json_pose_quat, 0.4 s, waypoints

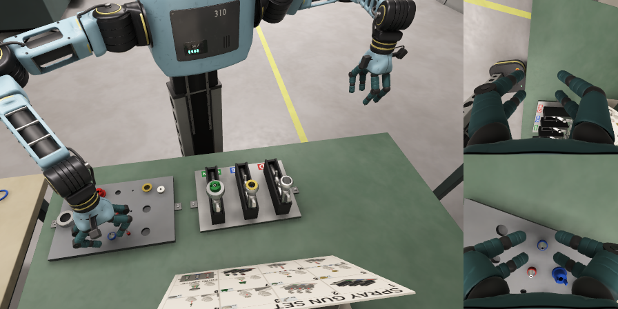R 447 -410 44, 20 3 -98, 11 -99 -1, 36, tips 19 -26 111, 19 26 110, -19 26 111, -19 -26 110. L 380 399 216, 9 -1 -100, 99 -9 9, 49, tips 19 33 131, 19 -33 131, -19 -33 131, -19 33 131. Base. Camera 830 -237 715, -59 26 -77, 40 92 1
{"right": {"position": [0.447, -0.410, 0.044], "rotation": [0.010, -0.993, -0.056, -0.103], "gripper": 0.036, "thumb": [0.019, -0.026, 0.111], "index": [0.019, 0.026, 0.110], "middle": [-0.019, 0.026, 0.111], "ring": [-0.019, -0.026, 0.110]}, "left": {"position": [0.380, 0.399, 0.216], "rotation": [0.035, 0.738, 0.673, 0.028], "gripper": 0.049, "thumb": [0.019, 0.033, 0.131], "index": [0.019, -0.033, 0.131], "middle": [-0.019, -0.033, 0.131], "ring": [-0.019, 0.033, 0.131]}, "base": [0.000, 0.000, 0.000]}

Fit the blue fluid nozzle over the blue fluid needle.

{"right": {"position": [0.446, -0.414, 0.029], "rotation": [0.006, -0.993, -0.050, -0.103], "thumb": [0.019, -0.026, 0.110], "middle": [-0.019, 0.026, 0.110], "ring": [-0.019, -0.027, 0.110]}, "left": {"index": [0.019, -0.034, 0.131]}}
